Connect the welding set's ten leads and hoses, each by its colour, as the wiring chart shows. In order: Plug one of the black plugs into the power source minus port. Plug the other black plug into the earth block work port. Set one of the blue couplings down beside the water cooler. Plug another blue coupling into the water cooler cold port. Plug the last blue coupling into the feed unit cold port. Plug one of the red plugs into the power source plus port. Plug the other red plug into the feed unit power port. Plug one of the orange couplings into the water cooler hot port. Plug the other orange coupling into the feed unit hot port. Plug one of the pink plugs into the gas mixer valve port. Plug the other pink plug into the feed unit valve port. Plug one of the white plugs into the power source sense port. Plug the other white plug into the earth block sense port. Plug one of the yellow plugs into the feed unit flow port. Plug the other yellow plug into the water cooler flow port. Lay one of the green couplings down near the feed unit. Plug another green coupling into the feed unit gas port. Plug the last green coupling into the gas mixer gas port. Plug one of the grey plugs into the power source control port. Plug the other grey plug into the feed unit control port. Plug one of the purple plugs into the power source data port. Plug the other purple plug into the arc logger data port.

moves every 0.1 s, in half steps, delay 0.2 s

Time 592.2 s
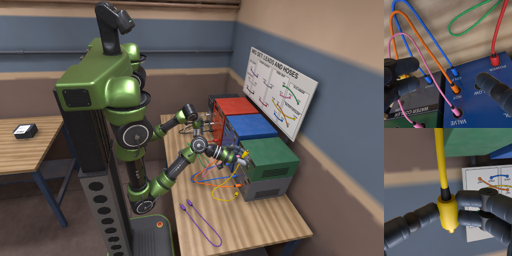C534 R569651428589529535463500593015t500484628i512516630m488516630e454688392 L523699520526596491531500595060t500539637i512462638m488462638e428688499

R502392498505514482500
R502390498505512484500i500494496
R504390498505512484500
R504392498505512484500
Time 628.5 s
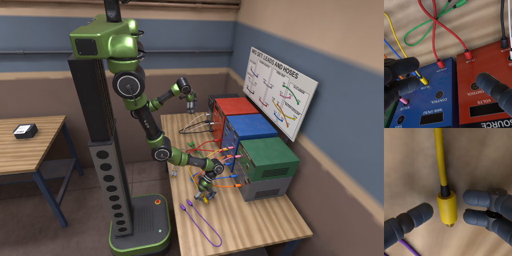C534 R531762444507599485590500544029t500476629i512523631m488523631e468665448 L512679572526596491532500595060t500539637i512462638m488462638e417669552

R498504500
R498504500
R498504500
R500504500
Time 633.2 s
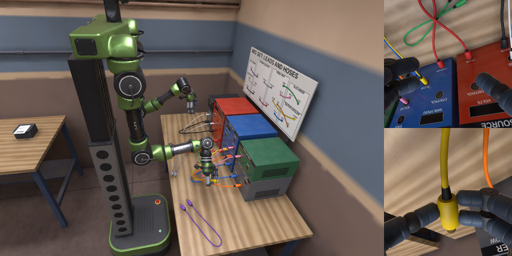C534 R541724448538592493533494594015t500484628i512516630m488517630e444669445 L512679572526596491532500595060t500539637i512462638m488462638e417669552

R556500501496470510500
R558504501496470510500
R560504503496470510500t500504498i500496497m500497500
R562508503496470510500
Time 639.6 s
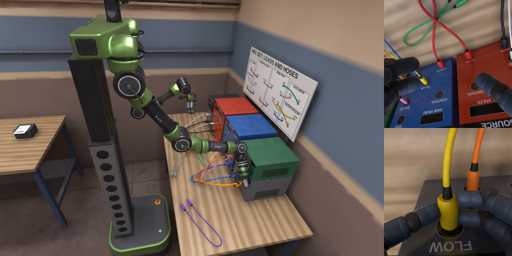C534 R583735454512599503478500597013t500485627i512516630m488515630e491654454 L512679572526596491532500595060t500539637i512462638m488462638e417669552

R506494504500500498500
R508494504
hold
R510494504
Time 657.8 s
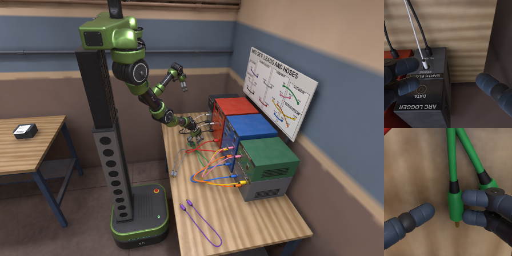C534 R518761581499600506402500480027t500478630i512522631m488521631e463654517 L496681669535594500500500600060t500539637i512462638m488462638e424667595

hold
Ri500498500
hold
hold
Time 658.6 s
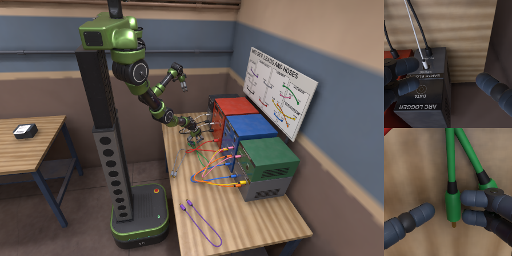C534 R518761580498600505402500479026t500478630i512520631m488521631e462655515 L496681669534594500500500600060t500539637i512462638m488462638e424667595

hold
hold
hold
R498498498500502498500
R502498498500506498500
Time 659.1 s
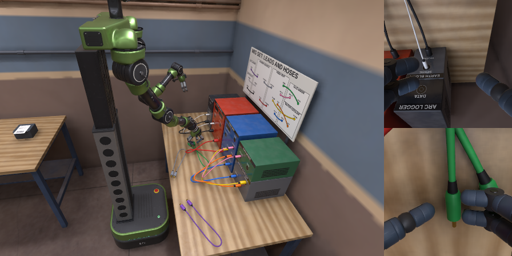C534 R518761580498600505402500479026t500478630i512521631m488521631e462655515 L496681669534594500500500600060t500539637i512462638m488462638e424667595

R504498498502508500500
R506498498502510500500i500500499
R508500498500510500500
R508502498500510500500
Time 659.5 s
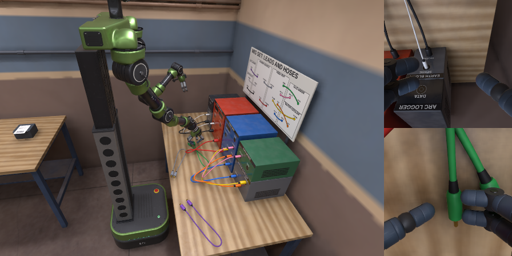C534 R519761581499600506401500483026t500478630i512521631m488521631e462654516 L496681669534594500500500600060t500539637i512462638m488462638e424667595

R510500500500508500500
R510502500500508500500
R508504498500508500500i500500501
R508504498500508498500
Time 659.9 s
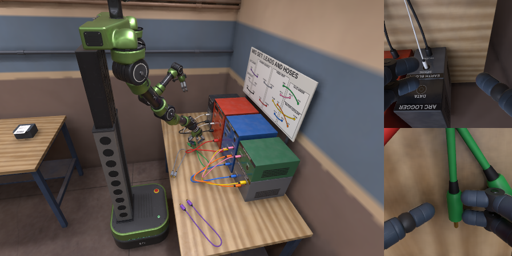C534 R520762581499600506401500488026t500478630i512521630m488521631e465651520 L496681669534594500500500600060t500539637i512462638m488462638e424667595

R506502498500506500500e536448549
hold
R500498496
hold
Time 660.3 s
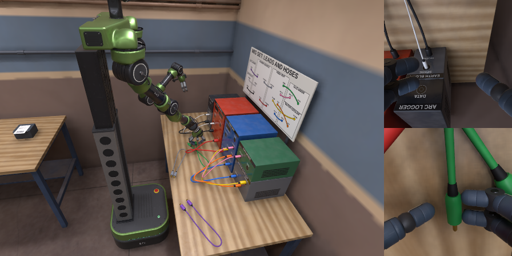C534 R522762581500600506400500492026t500478630i512521631m488521631e470644526 L496681669534594500500500600060t500539637i512462638m488462638e424668595

R496498494e498504494
hold
hold
hold
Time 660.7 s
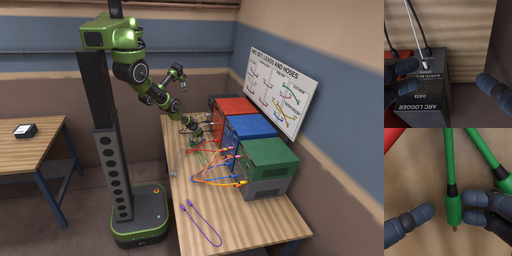C534 R521763580499600506400500492026t500478630i512521631m488521631e470644527 L496681669535594500500500600060t500539637i512462638m488462638e424668595

hold
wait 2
Re491514486
Re481534471 L498502496
Re474550459 L498508496
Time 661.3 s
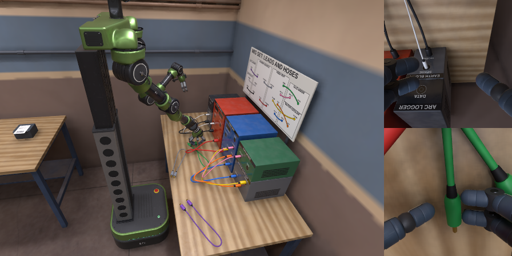C534 R521763581499600506400500492026t500478630i512521631m488521631e470645526 L496681669534594500500500600060t500539637i512462638m488462638e424668595

Re472556457 L498516496e502516502
Re474556461 L498520498e502520502
Re479550467 L498520498
Re483540475 L498518498
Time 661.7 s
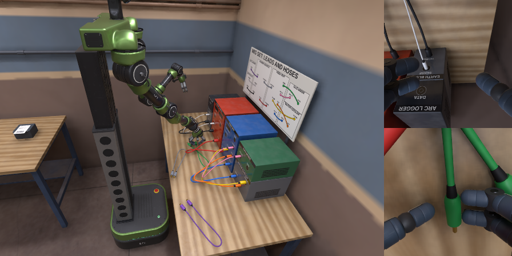C534 R521763580499600506400500492026t500478630i512521631m488521631e465654520 L496683669534594500500500600060t500539637i512462638m488462638e424670595

L498514498
hold
hold
hold
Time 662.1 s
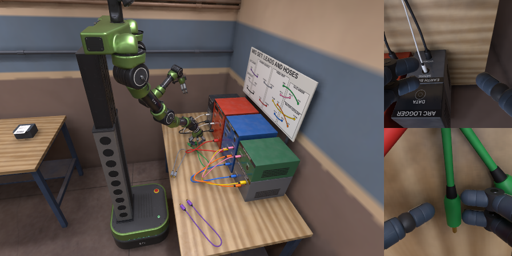C534 R521763580499600506400500492026t500478630i512521631m488521631e463659516 L496686669534594500500500600060t500539637i512462638m488462638e424672595

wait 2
R498500498
hold
R498500500
R498500500
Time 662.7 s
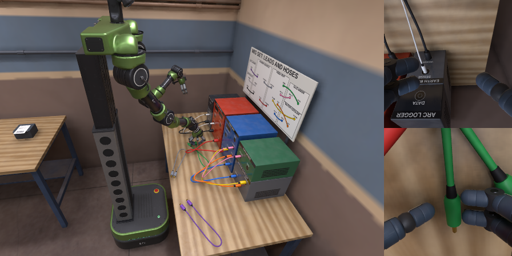C534 R521763580499600506400500492026t500478630i512521631m488521631e463659516 L496686669534594500500500600060t500539637i512462638m488462638e424672595

R498500500
R498502500
hold
R498502498
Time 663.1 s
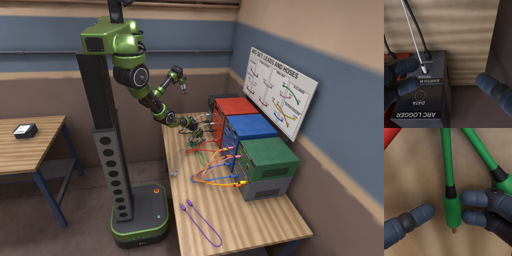C534 R521763581499600506400500492026t500478630i512521631m488521631e464658517 L496686669534594500500500600060t500539637i512462638m488462638e424672595

hold
R498504496
R498498498
hold
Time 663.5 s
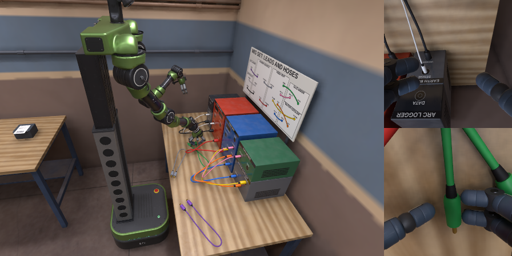C534 R521763581500600506400500492026t500478629i512521631m488521631e464658518 L496686669534594500500500600060t500539637i512462638m488462638e424672595

hold
hold
hold
hold
R496500496t500501500i500499499m500499500
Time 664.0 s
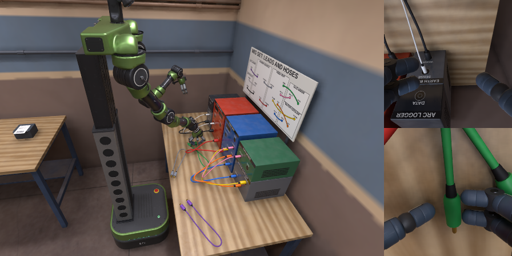C534 R521763581499600506400500492026t500478629i512521631m488521631e464658518 L496686669534594500500500600060t500539637i512462638m488462638e424672595

R494500494t500503498i500497498m500497499
Rt500506497i500495498m500496498
R494500496t500506497i500495498m500496498
Rt500505498i500496499m500496499
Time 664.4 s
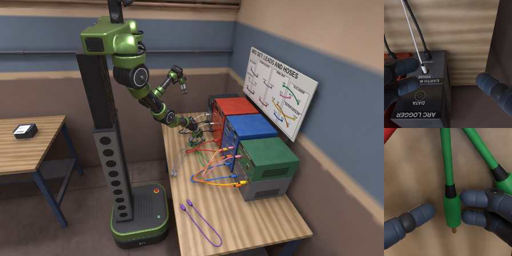C534 R521763581499600506400500492023t500480629i512520630m488520630e463658517 L496686669534594500500500600060t500539637i512462638m488462638e424673595

Rt500503499i500497499
Rt500503500i500497500m500497500
Ri500497500
hold
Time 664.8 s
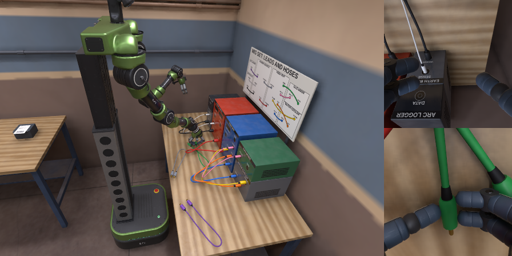C534 R520764581499600506400500492014t500485626i512516629m488516629e463658517 L496686669534594500500500600060t500539637i512462638m488462638e424673595

Rt500503499i500496499m500497499
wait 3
R500492500504500500500
R498482504508500502500
R495466514514498501500t500503499m500497500
R491450522522496501500
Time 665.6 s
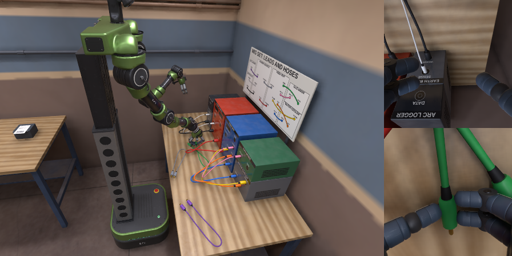C534 R521763581499600507400500492012t500485627i512515630m488515629e463659516 L496686669534594500500500600060t500539637i512462638m488462638e424673595

R488436539528496503500
R484426549534496503500
R482422559536498502500
R479420563536498504500t500504499
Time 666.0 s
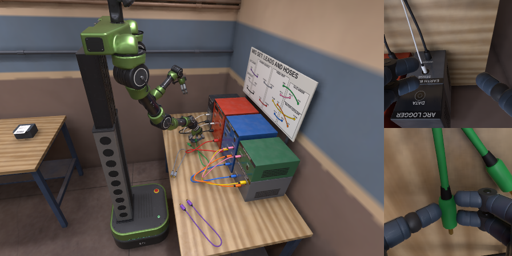C534 R519756586498598518400500490012t500485627i512515630m488515630e458664508 L496686669534594500500500600060t500539637i512462638m488462638e424672595

R481418563536500504500
R480414559536502504500
R482410551534504503500i500496499m500497498
R484404547534506503500
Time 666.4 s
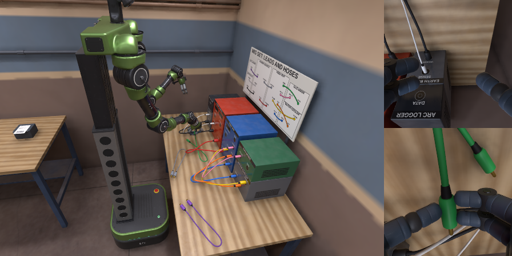C534 R516743596496593537401500490012t500486628i512514630m488515630e454667504 L496686669534594500500500600060t500539637i512462638m488462638e424672595

R486402541532508503500
R486400537532510503500
R487400533532512503500
R489398526530514501500
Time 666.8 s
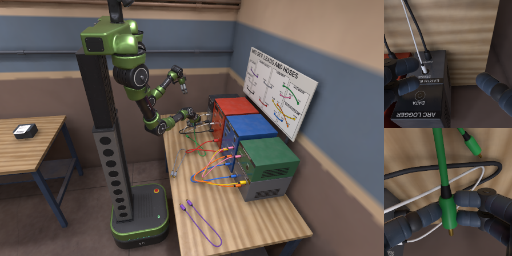C534 R514728605496584554400500493012t500486628i512514630m488515630e452668501 L496686669534594500500500600060t500539637i512462638m488462638e424672595

R491398522530516501500
R493396518530516499500
R493398512528518499500
R496396508528522499500
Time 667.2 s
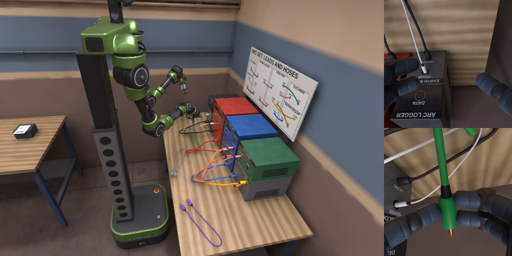C534 R513711610501574567400500501012t500486628i512514630m488515630e449670498 L496686669534594500500500600060t500539637i512462638m488462638e424672595

R500396500528524497500
R502396494528526497500
R501394488526528495500
R503394486524530495500
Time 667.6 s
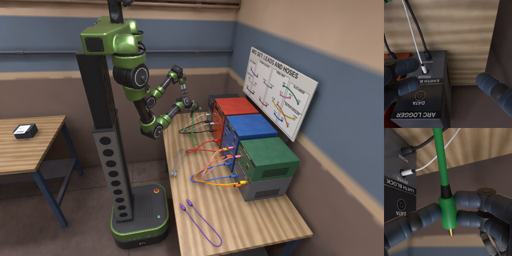C534 R513695611510563577401500513012t500486628i512514630m488515630e446671496 L496686669534594500500500600060t500539637i512462638m488462638e424672595

R503396484524530493500
R503396484524530493500
R503398482524530493500
R503398482522532491500t500505497m500497499
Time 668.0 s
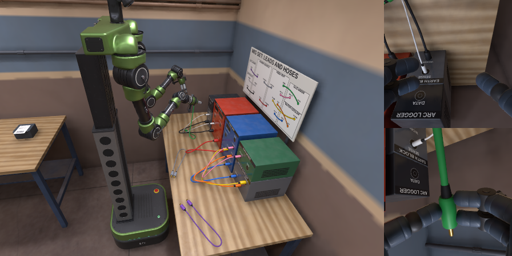C534 R514678610524552582404500529012t500486628i512514630m488515630e445671495 L496686669534594500500500600060t500539637i512462638m488462638e424672595

R503400482522532491500
R503400480520532489500
R503402478518534489500
R505406476516534489500
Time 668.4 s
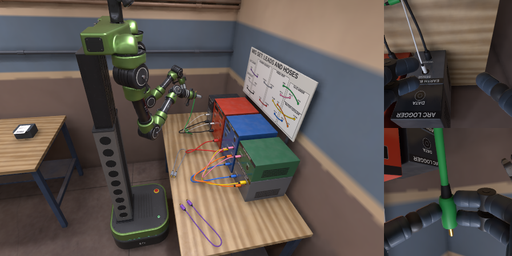C534 R515662607541540582411500545011t500486628i512514630m488515630e444671496 L496686669534594500500500600060t500539637i512462638m488462638e424672595

R505408478516534489500
R507408476516534489500
R507410476514536489500
R507410476514536489500
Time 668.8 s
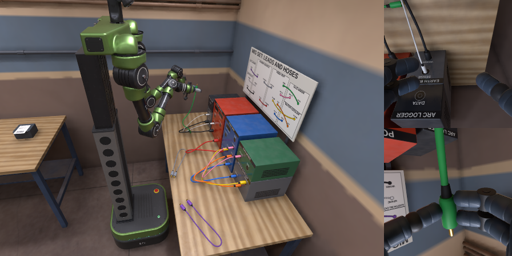C534 R517647604557531576420500560011t500486628i512514630m488515630e444670501 L496686669534594500500500600060t500539637i512462638m488462638e424672595

R505410476511536488500
R507410474511536488500
R507410474511536486500
R507412474509534488500
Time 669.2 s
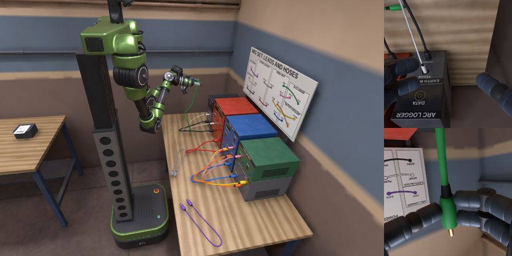C534 R518632600573522565434500575011t500486628i512514630m488515630e445667509 L496686669534594500500500600060t500539637i512462638m488462638e424672595

R507418476507532488500
R505426478507528488500
R505442482506522490500
R503458486504516494500
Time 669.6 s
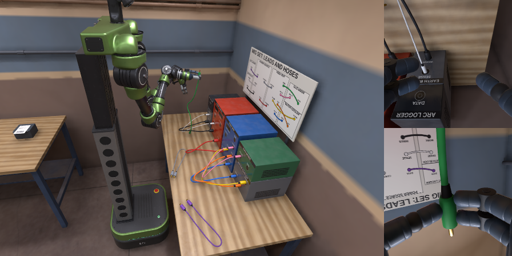C534 R520619596585513551448500586011t500486627i512514630m488515630e446663517 L496686669534594500500500600060t500539637i512462638m488462638e424672595

R502476492502510496500
hold
hold
hold
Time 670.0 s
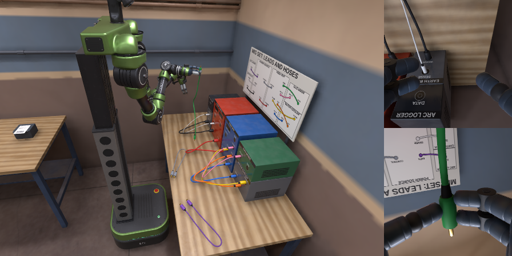C534 R521612594589509544456500590011t500486627i512514630m488515630e446661520 L496686669534594500500500600060t500539637i512462638m488462638e424672595

hold
hold
hold
R496498494
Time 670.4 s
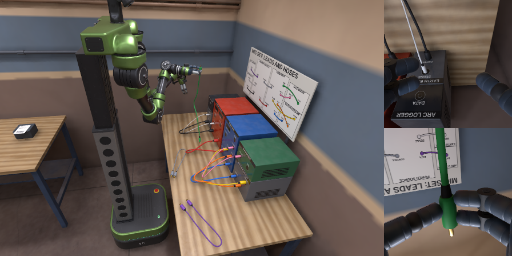C534 R521612594590509543457500590011t500486627i512514630m488515630e446661521 L496686669534594500500500600060t500539637i512462638m488462638e424672595

hold
hold
hold
hold
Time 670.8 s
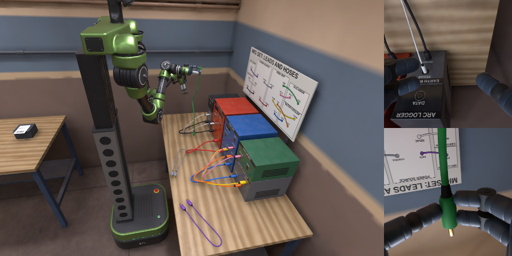C534 R521612594590509543457500590011t500486627i512514630m488515630e446661520 L496686669534594500500500600060t500539637i512462638m488462638e424672595

hold
hold
hold
hold
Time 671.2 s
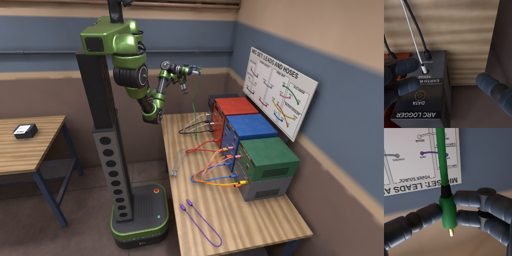C534 R521612594590509543457500590011t500486627i512514630m488515630e446661520 L496686669534594500500500600060t500539637i512462638m488462638e424672595

hold
hold
hold
hold
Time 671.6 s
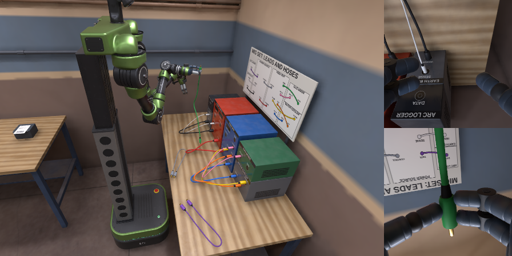C534 R521612594590509543457500590011t500486627i512514630m488515630e446661520 L496686669534594500500500600060t500539637i512462638m488462638e424672595

hold
hold
hold
hold
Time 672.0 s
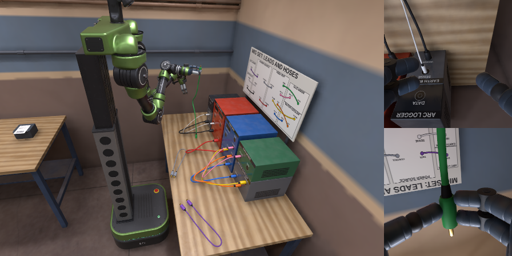C534 R521612594590509543457500590011t500486627i512514630m488515630e446661520 L496686669534594500500500600060t500539637i512462638m488462638e424672595

Rt500504498i500495497m500497499
hold
hold
hold
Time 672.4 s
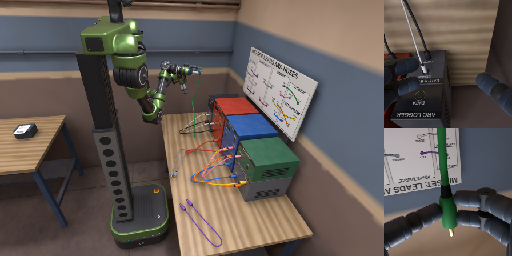C534 R521612594590509543457500590011t500486627i512514630m488515630e446661520 L496686669534594500500500600060t500539637i512462638m488462638e424672595

hold
hold
hold
hold
